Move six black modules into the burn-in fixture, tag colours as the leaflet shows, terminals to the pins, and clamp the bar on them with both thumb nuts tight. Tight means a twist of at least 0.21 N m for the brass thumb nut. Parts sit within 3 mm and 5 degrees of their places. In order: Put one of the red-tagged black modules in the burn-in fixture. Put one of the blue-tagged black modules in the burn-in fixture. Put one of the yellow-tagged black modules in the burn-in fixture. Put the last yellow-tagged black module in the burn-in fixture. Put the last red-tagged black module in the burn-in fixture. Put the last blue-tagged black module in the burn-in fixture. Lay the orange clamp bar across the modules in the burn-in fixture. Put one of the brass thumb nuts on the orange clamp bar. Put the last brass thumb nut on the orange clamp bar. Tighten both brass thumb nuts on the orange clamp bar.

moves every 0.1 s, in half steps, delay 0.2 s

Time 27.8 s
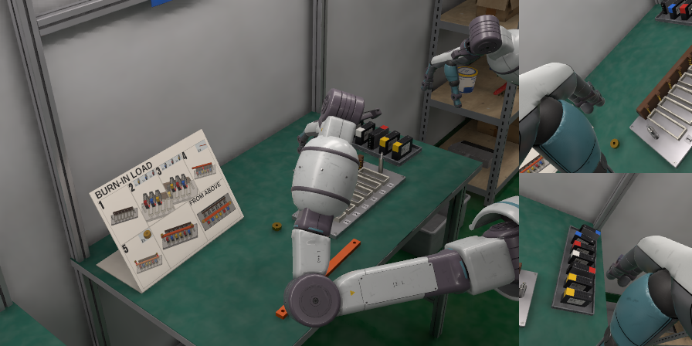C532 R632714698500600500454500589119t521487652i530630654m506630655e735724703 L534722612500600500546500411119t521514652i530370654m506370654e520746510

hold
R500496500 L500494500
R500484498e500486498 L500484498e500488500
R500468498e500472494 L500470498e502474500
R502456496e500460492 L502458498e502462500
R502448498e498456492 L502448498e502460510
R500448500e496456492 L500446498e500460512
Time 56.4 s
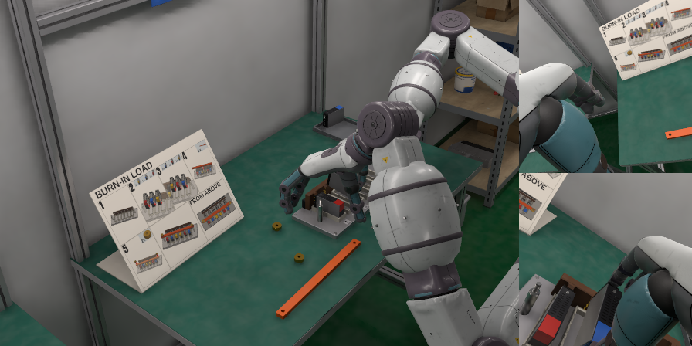C532 R554757650484598514426479564058t521506654i522613656m509556579e639676721 L526686512500600500593500464119t521514652i530370654m506370654e582714431

R496516500
R492534500500500498500
R492544502
R492542504e490518500
R496536504e490512496
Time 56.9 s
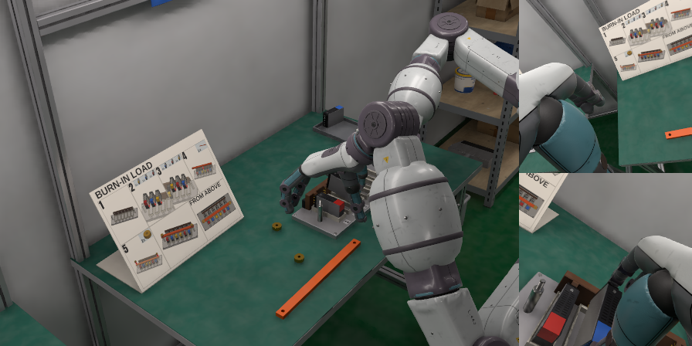C532 R553761650484598513426479564058t521506654i522613656m509556579e637678721 L527686512500600500593500464119t521514652i530370654m506370654e583714431

R500530502
R502524500
R500516500t501512500i500489501
Rt500504500i500496500
Rt500499500i501500500
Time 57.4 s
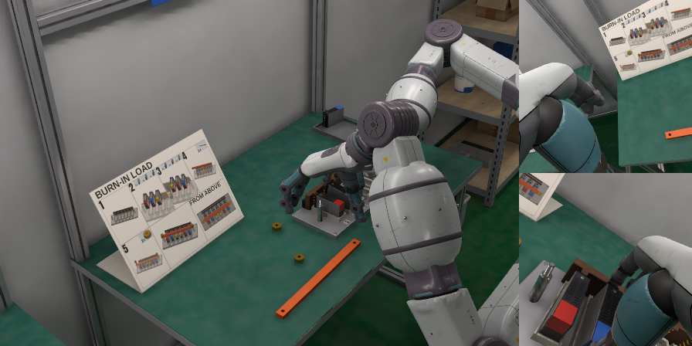C532 R552770651485598514426480564058t521506654i522613656m509556579e635683720 L527686513500600500593500464119t521514652i530370654m506370654e583714431

hold
Rt500499500i500500501
Rt500499500i500500501
Rt500497500i500503500
Rt500492500i500507499m500499504
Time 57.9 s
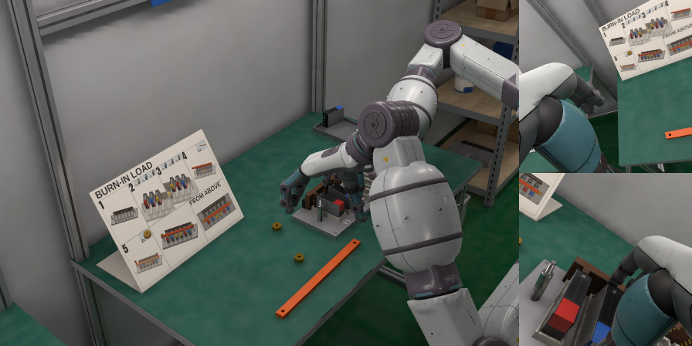C532 R552771651484598514426479564061t521505654i522615656m509556579e634683720 L527686513500600500593500464119t521514652i530370654m506370654e583714431

Rt500491500i500510498m500498508
Rt500493500i500510497m500498509
Ri500506498m500500507
Ri500503499m500500506
hold
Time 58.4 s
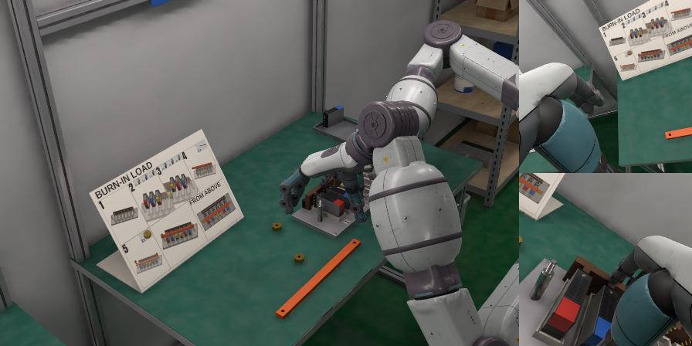C532 R552771651485598514426479564074t521495654i522625654m509554586e634683720 L527686513500600500593500464119t521514652i530370654m506370654e583714431

hold
R504478506i500501500
R510454514500498500500t500498500i500498501
R528436536500488498500e580464538
R546432556498478496500e626464555
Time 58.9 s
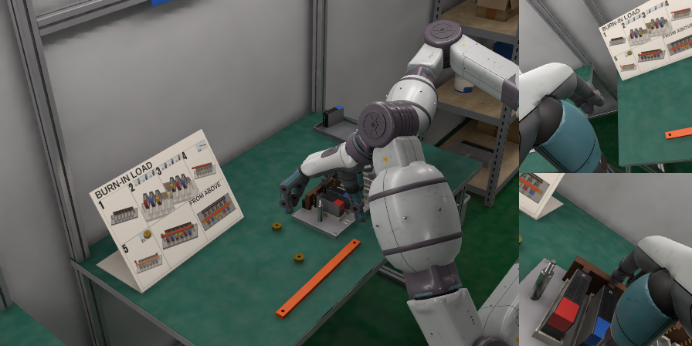C532 R553770651485598514426480564076t521494654i522626654m509554592e635683721 L526686513500600500593500464119t521514652i530370654m506370654e583714431

R558436570496470496500e662482563
R562448574496464494500e680506561
R560454576496460494500e690520551
R560460576494456492500e690532535
R558460578496454492500e680540521
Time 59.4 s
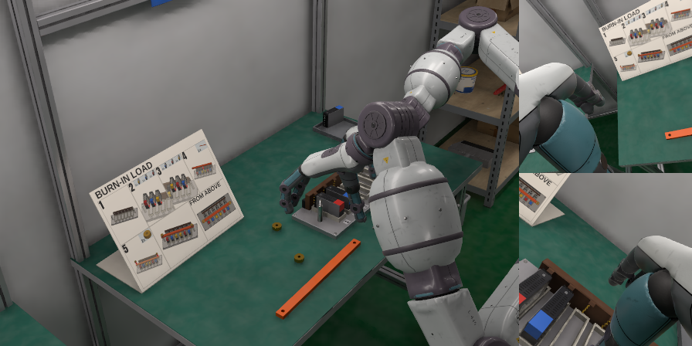C532 R564754665485598509414483547076t521492653i522622655m509554592e668677734 L527686513500600500593500464119t521514652i530370654m506370654e583714431

R558462580496452492500
R558470580496452492500
R556484578496452492500
R554496578498452490500
R556510580500452490500
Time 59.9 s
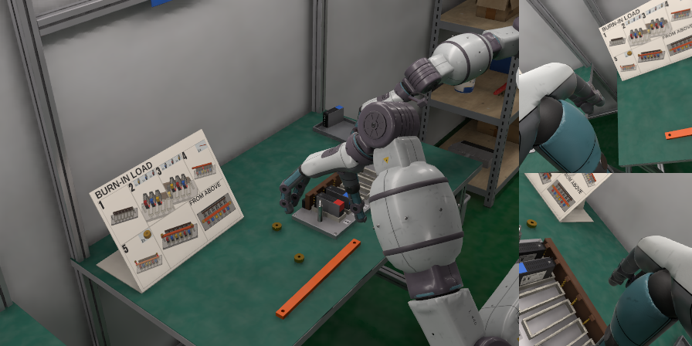C532 R579744685490600502401490508076t521492653i522622655m509554592e711688739 L527686512500600500593500464119t521514652i530370654m506370654e583713431

R560524582500450490500
R562534582500448490500
R562542584502450490500
R564546584504452490500
R564548584504456490500
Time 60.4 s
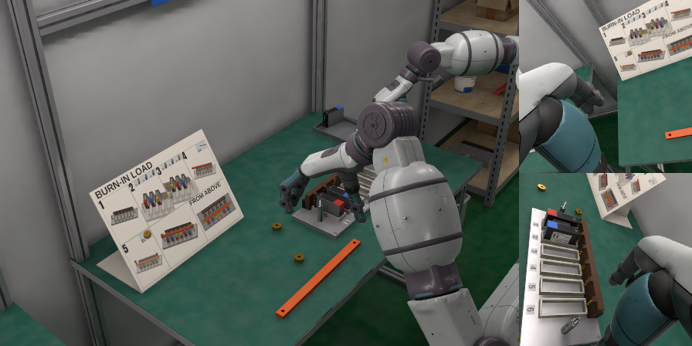C532 R595747706497600500407498464076t521492653i522622655m509554592e731700736 L527686513500600500593500464119t521514652i530370654m506370654e583713431

R560546578504462492500
R556544572504468492500
R546540556502478494500
R532534540502488494500
R516522520
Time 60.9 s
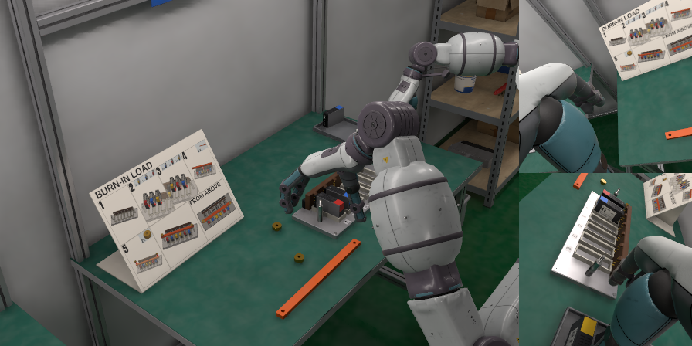C532 R611759727502600504426504433076t521492653i522622655m509554592e737704734 L527686513500600500593500464119t521514652i530370654m506370654e583713431

R504506506502498498500
hold
hold
R500520500500500498500
R500540500
